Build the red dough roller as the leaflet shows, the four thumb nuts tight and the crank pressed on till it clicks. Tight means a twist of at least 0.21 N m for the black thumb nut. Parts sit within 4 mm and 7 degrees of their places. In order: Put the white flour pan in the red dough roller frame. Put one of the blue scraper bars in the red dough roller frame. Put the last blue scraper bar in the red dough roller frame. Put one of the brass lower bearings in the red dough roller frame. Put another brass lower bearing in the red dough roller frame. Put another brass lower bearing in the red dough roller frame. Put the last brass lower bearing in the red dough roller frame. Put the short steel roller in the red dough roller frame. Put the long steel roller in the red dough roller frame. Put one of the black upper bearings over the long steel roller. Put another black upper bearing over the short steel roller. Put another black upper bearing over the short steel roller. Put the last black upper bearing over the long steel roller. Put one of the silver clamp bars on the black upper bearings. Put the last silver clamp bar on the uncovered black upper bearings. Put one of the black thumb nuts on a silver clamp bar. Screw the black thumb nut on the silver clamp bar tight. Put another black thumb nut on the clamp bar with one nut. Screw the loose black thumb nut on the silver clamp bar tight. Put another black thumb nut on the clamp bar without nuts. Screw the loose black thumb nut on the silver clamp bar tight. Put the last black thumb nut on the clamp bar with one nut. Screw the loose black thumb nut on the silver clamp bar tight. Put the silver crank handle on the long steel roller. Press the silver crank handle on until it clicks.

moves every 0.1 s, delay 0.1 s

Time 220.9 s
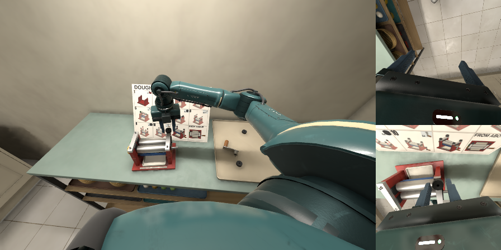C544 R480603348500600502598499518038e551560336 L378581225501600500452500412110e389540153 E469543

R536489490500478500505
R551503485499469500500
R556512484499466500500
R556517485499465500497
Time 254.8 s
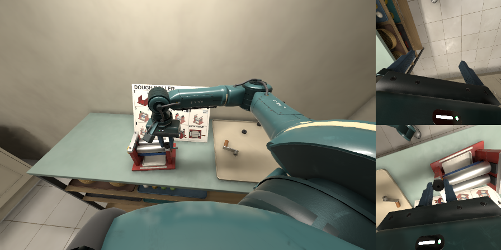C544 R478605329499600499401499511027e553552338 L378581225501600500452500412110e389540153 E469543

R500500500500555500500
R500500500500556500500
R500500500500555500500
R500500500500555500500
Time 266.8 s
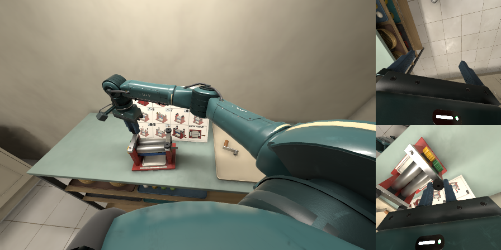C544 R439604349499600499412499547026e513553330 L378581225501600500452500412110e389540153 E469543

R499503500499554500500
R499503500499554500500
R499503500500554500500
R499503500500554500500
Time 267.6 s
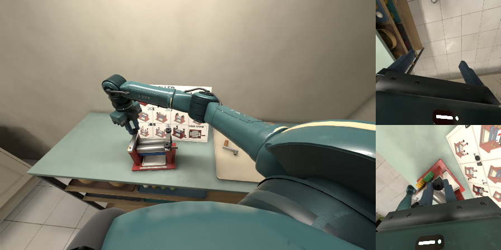C544 R442603348500600501551499586026e512557329 L378581225501600500452500412110e389540153 E469543

R499503500500554500500
R500503500500553500500
R500503500500553500500
R500503500500553500500e498510496
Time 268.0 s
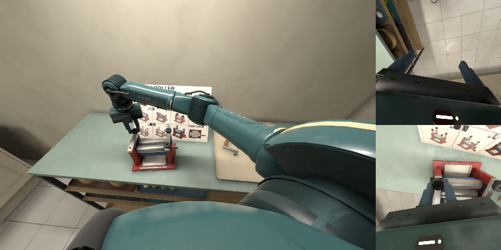C544 R442603346500600501597499524026e512559328 L378581225501600500452500412110e389540153 E469543

R500503500500554500500
R500503500499554500500
R500503500499554500500
R500503500500554500500
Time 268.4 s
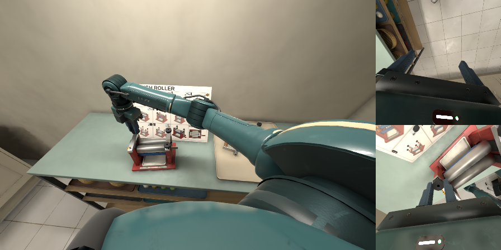C544 R441603345501600500589499455026e511562327 L378581225501600500452500412110e389540153 E469543

R500503500500554500500
R500503500499550500500
R500503500500532500500
R500503500500512500500
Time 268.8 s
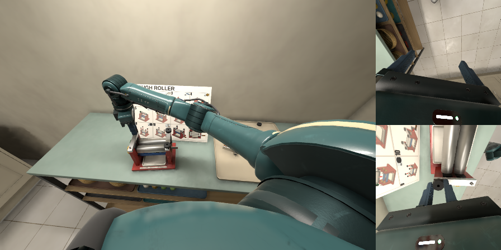C544 R439603345501600499526499404026e510564326 L378581225501600500452500412110e389540153 E469543

hold
hold
R500500500
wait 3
R500502500500499500515
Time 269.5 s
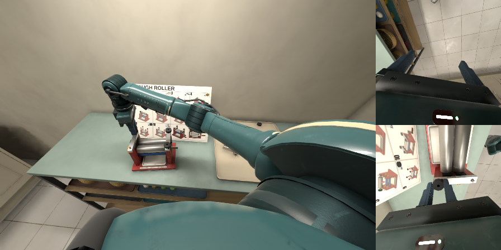C544 R439603345501600499522499402026e510565325 L378581225501600500452500412110e389540153 E469543

R500503500500495500508
R500502500500476500500
R500500500500456500500
R500499500500446500500
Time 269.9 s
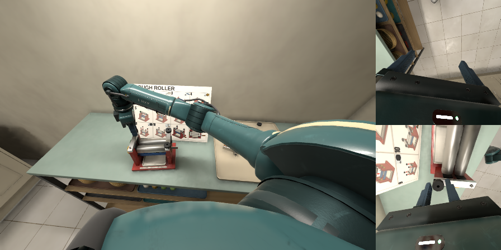C544 R439604345501600500537499407034e510564326 L378581225501600500452500412110e389540153 E469543

R500500500500445500500
R500501500500445500500
R500500501500445500500
R500500500500445500500
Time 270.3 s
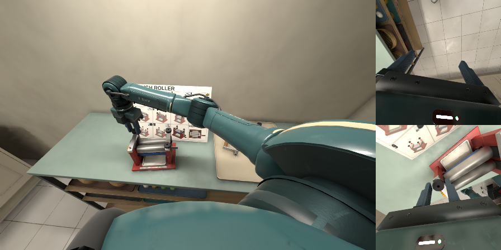C544 R441604345501600501597499475034e511561327 L378581225501600500452500412110e389540153 E469543

R500500500500445501500
R500500500500445501500
R500500500500445500500e500497501
R500500500500444500500
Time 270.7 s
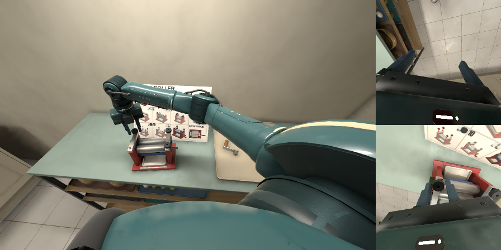C544 R442604346500600501584500555034e513558329 L378581225501600500452500412110e389540153 E469543

R500499500500445500500
R500499500500445500500
R500500500500445500500
R500500500500445501500
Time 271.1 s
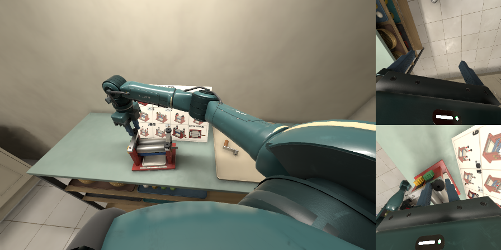C544 R441604348499600501515500599034e512556329 L378581225501600500452500412110e389540153 E469543

R500500500500445501500
R500500500500445500500
R500500500500444500500
R500500500500444500500
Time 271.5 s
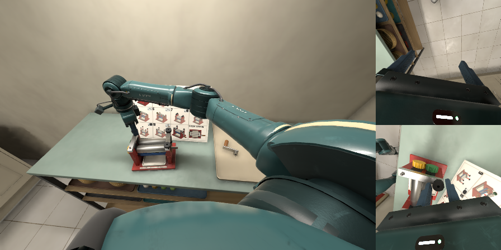C544 R440604349499600500437499578034e513554330 L378581225501600500452500412110e389540153 E469543

R500500500500449500466
R500500500500470500500
R500500500500494500500
R500500500500522500500e500505499
